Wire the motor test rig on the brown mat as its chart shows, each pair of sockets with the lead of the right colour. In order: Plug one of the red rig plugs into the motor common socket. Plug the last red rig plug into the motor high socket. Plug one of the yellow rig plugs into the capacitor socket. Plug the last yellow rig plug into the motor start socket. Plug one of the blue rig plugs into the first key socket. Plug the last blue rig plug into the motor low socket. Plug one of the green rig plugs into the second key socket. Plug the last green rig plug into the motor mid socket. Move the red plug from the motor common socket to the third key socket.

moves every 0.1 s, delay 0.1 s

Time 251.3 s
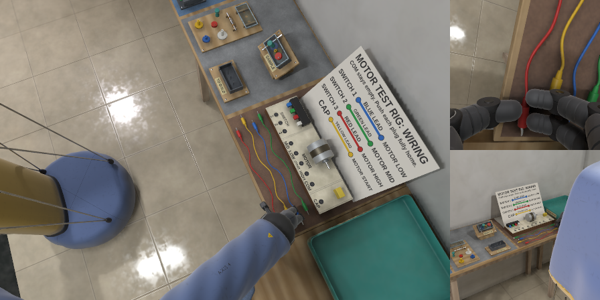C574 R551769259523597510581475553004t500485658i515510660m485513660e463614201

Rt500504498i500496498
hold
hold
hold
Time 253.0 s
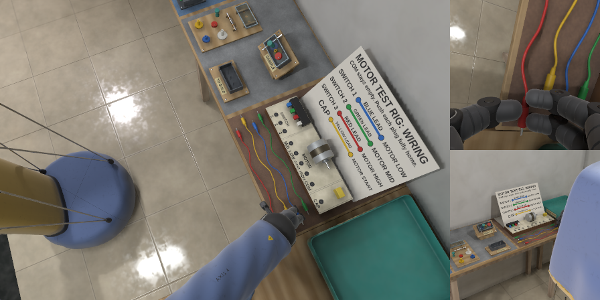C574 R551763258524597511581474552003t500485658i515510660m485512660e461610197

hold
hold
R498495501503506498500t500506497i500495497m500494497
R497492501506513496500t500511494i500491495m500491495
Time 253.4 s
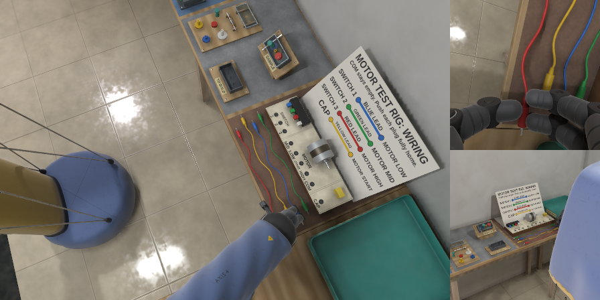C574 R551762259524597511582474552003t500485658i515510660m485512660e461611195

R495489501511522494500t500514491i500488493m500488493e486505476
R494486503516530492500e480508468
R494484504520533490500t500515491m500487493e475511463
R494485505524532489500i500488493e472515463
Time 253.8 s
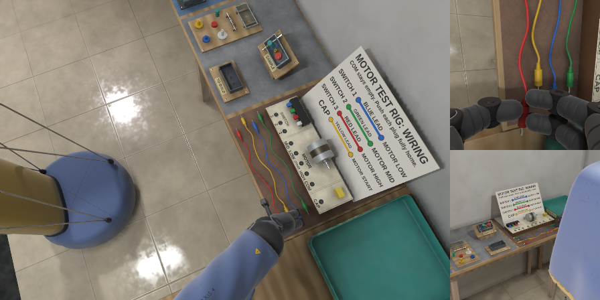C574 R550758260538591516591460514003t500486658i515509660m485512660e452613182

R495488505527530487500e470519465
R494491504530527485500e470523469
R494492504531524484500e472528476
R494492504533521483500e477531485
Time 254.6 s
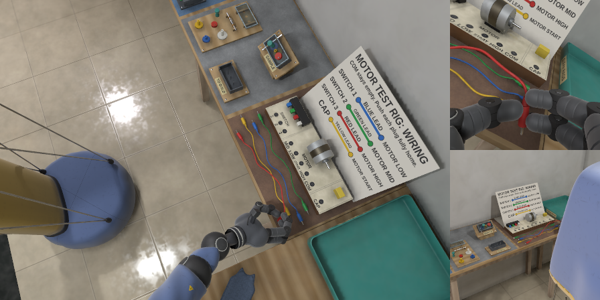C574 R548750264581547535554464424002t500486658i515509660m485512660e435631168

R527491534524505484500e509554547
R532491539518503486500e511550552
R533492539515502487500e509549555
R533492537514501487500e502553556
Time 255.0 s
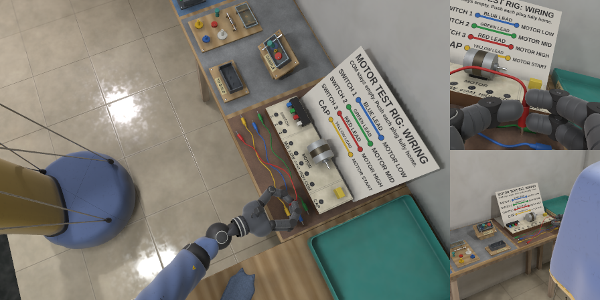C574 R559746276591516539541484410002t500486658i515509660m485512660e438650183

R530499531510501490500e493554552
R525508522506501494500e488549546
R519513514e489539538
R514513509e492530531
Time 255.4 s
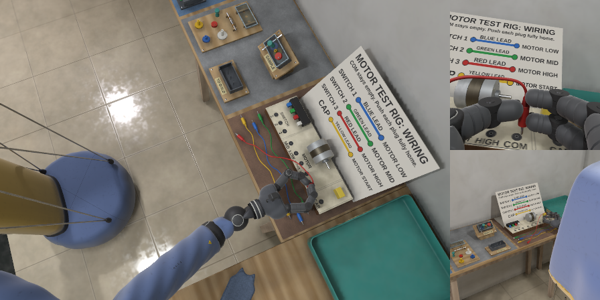C574 R574747289592498539539493408002t500486658i515510661m485512660e436673206

R508508505e495519521
hold
hold
hold
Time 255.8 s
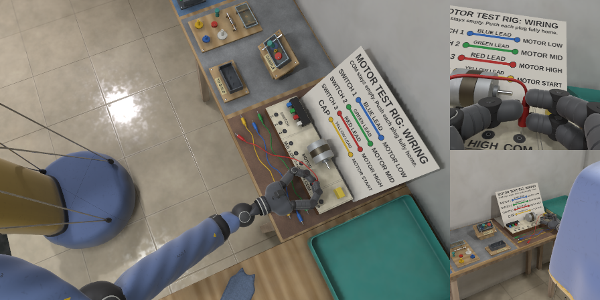C574 R578750291592497539539493408002t500486659i515510661m485512660e434677210

hold
hold
R499497501
R499497501
hold
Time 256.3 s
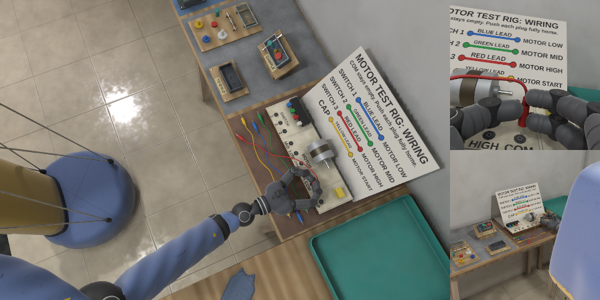C574 R578750291592497539539493408002t500486659i515510661m485512660e434677210

hold
R499501501502500500500
R500505501503500500500e494513513
R499506501502500500500e492514512
R499505500e494511510
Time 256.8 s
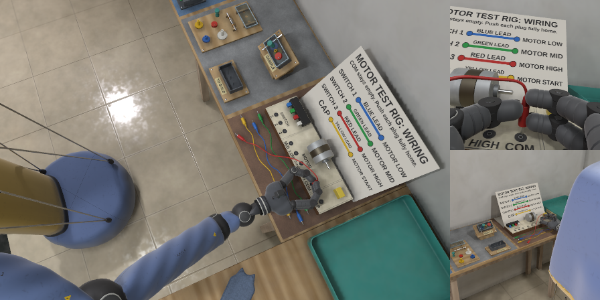C574 R578752291592496539539495408002t500486659i515510661m485512660e433679212

Re497507507
hold
hold
hold
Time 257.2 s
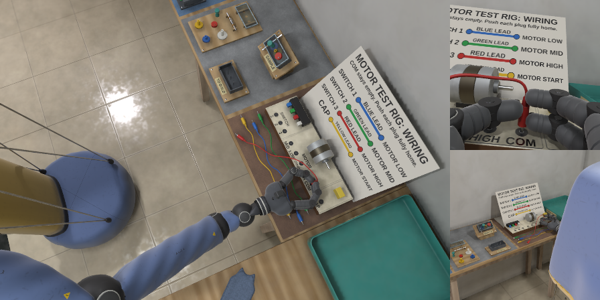C574 R578753291592496539539496408002t500486659i515510661m485512660e432681213

R499501500500500500500
R499503500e495508508
R498505500e493510509
R498504500e494510509
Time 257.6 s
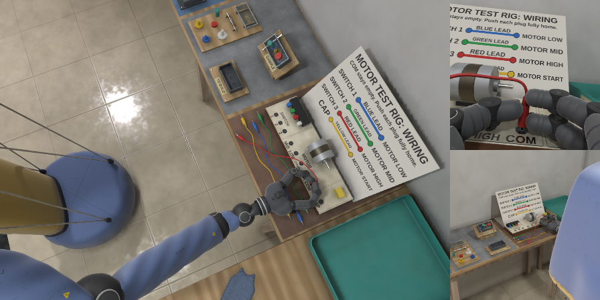C574 R578754291592496539539496408002t500486659i515510661m485512660e431682214

R498504500e496507508
hold
hold
R498501500i500487492
R498500500t500510493i500493494m500491495e496504503
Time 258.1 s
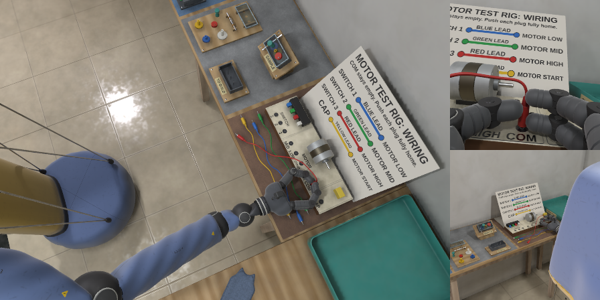C574 R578755291592496539539496408002t500486659i515510661m485512660e429684215

R499499500t500500498i500503497m500501498e494506503
R498498500t500493501i500510499m500507500e495506502
R496498499t500492501i500511500m500509500e495505501
R493497498m500508501e493505497
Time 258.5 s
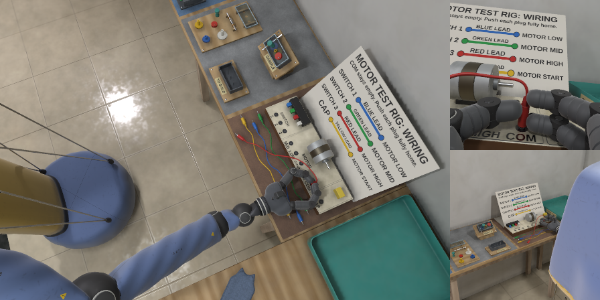C574 R578755291592497539539496408010t500483659i515515659m485515659e427686213

R485495496500500500500t500497500i500503501m500503501e488505488
R476495493501500502500
R468491494502500508500
R464488497503500515500
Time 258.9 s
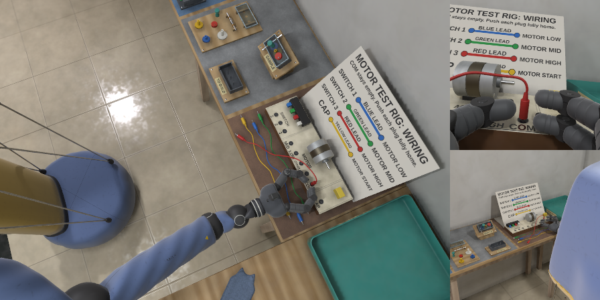C574 R570754289592499538538498408020t500478659i515520660m485520660e421685201

R459485500503500519500e491470446
R454483502504501523500e493463446
R454483503504502525500e493465452
R462485505504502522500e491477466
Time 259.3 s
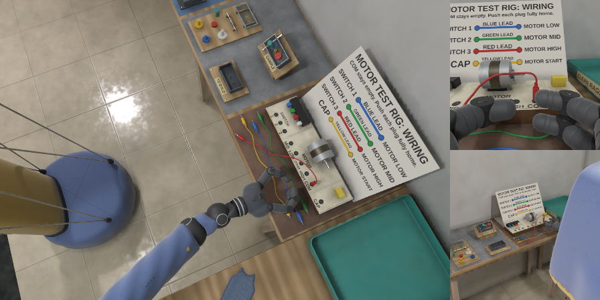C574 R555750288591520537536512407020t500478659i515520660m485520660e418675184

R469490508503502519500e490488478
R474493509503502517500e491493485
R475493509504502516500e483507491
R481495512504501514500e471527503
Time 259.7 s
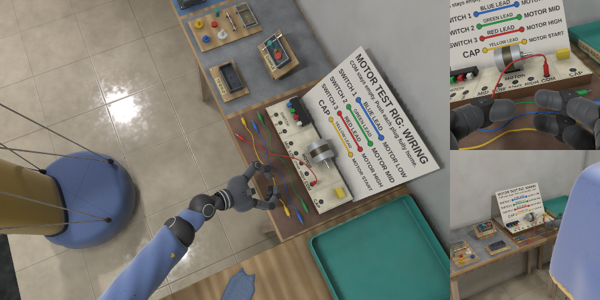C574 R541746291583543536526526407020t500478659i515520660m485520660e413668173

R486498514504501513500e465543516
R491499514504502512500e466547526
R491500513504502512500e467548533
R491500513504502511500e469547540
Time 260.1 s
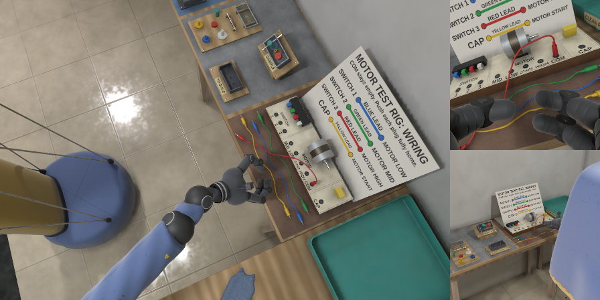C574 R534745297573557537517538409020t500478659i515520660m485520660e396689182

R491500514504502511500e472546547
R491500515504502511500e475545554
R492501515503503511500e480541561
R493503517502503511500e485536567
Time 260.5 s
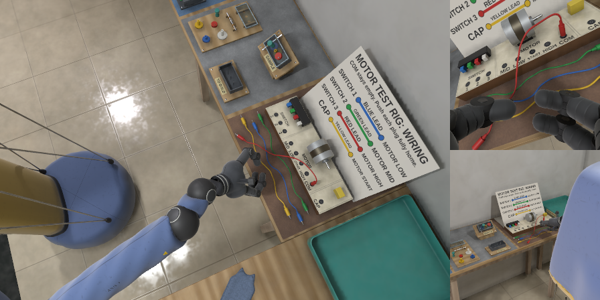C574 R531746302566565539509545411020t500478659i515520660m485520660e387704197

R494502519502503511500e490530573
R494502519502504512500e494525575
R495502519502504512500e497520579
R495503519502504511500e500514580
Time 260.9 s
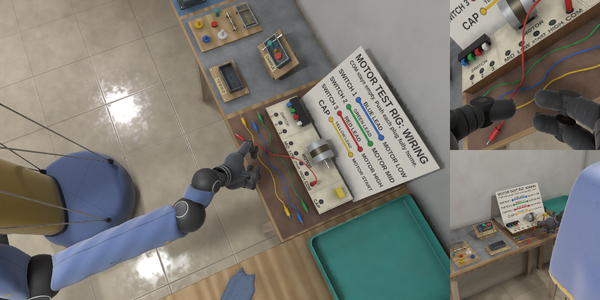C574 R528748309555574540495550413020t500478659i515520660m485520660e380719235

R494502521501504512500e503507582
R493501523500505513500e507501582
R494501524499506513500e510495578
R494501525498506513500e511491573
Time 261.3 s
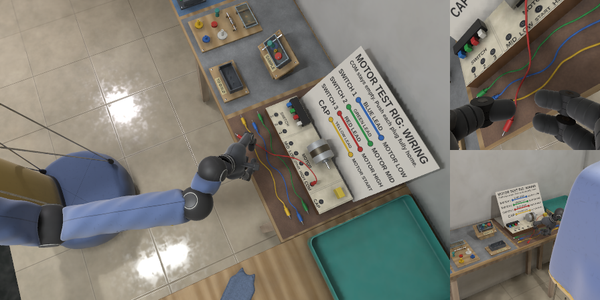C574 R525751317544581539481551416020t500478659i515520660m485520660e380721269

R494502525498506514500e513487565
R492508529495509517500e513486555
R489516534490511520500e513487538
R490520529488508518500e515492512
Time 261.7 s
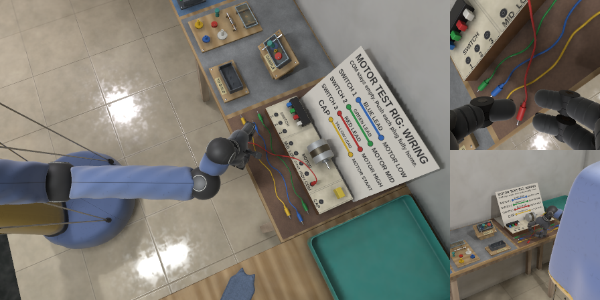C574 R521755328528591532462541417020t500478659i515520660m485520660e384716294

R495520516489504511500e517496489
R499513504493502505500
hold
R499498502
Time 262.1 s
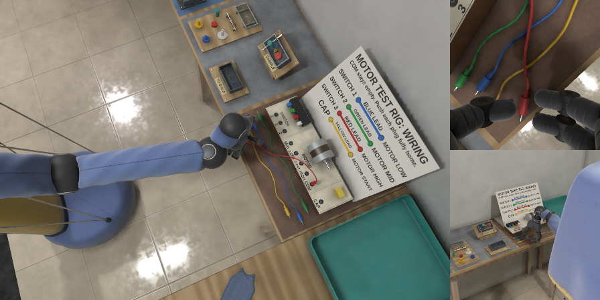C574 R519763333515597519452524416020t500478659i515520660m485520660e388715291

R498498502
hold
hold
hold
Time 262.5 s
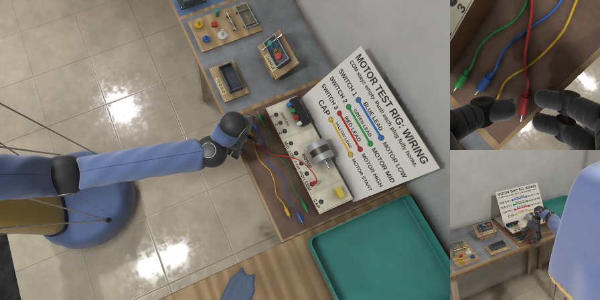C574 R519763334515597519452524416020t500478659i515520660m485520660e388715290

R500499499
hold
hold
hold
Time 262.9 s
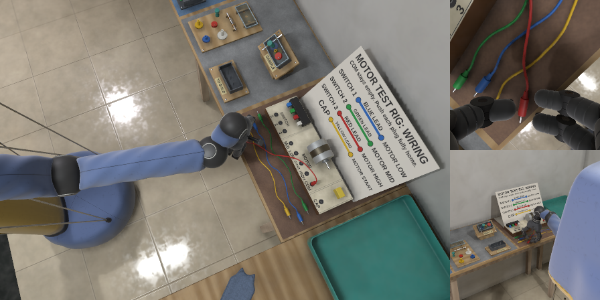C574 R519763333515597519452524416020t500478659i515520660m485520660e388715290

R500502503494499504500
R502506504489499508500
R503507504488500509500e528489495
R501509503491501508500e521491496
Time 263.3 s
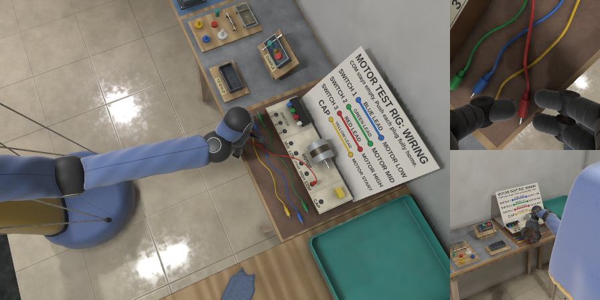C574 R520766334508599509451512414020t500478659i515520660m485520660e396712289

R499508502493501505500
R498506501495500503500
R498503501
R499500500499500500500
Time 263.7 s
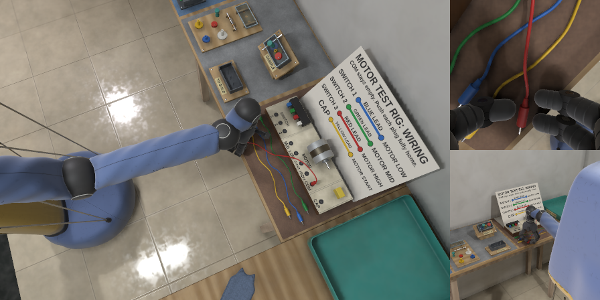C574 R520769334500600501450501414020t500478659i515520660m485520660e400711287

hold
Rt500501500
Rt500505500i500496500m500496500
Rt500506500i500495500m500495500
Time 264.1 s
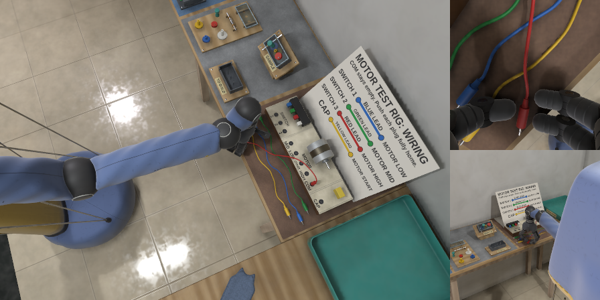C574 R520770334500600500450500414019t500478659i515520660m485520660e400710287

Ri500495500m500495500
Rt500504500i500495500m500495500
Rt500503500i500495500m500495500
Rt500503500i500495500m500495500
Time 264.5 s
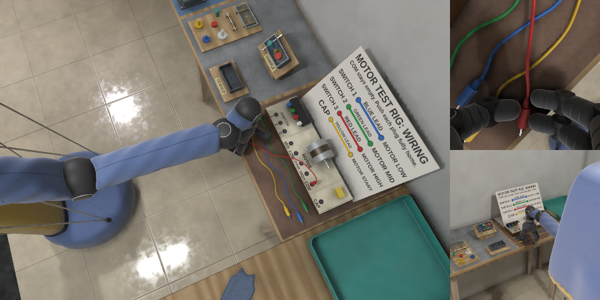C574 R520770334500600500450500414009t500484659i515515660m485515660e400710287

Rt500498500i500495500m500500499
R499499501i500494499
Rt500502499i500498499m500498499
Rt500505498i500498498m500496499
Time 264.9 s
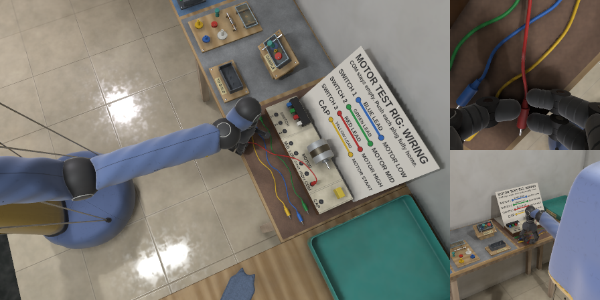C574 R520770334500600500450500414006t500483659i515509661m485514660e400710287

Rt500507497i500498498m500494498
hold
Ri500497498
hold
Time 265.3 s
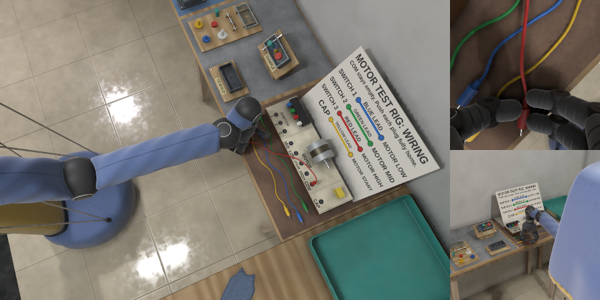C574 R520770334500600500450500414004t500485659i515510660m485512660e400710287

hold
hold
hold
R499496500
R499492500
